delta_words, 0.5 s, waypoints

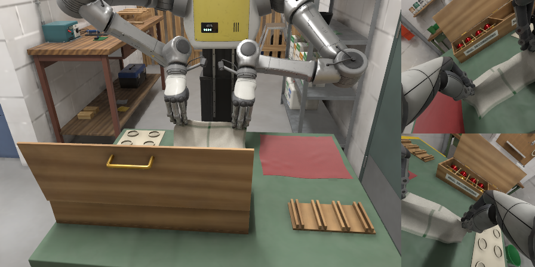R -72 438 924, 6 100 -3, -16 -2 -99, 0, tips 17 43 135, 26 53 135, 7 53 136, -11 52 132. L 105 454 916, -8 100 -2, 9 2 100, 0, tips 17 -41 135, 26 -52 135, 8 -55 137, -11 -52 132. Base. Camera 539, -1 47 88, 100 3 0

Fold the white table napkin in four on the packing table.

R up 34 away 3 tipaway 1 ccw 2 tipright 1 open 1t506544474i492476487m498486492r500501500 L up 44 near 5 ccw 1t506455475i492524487m497516491 B500500500
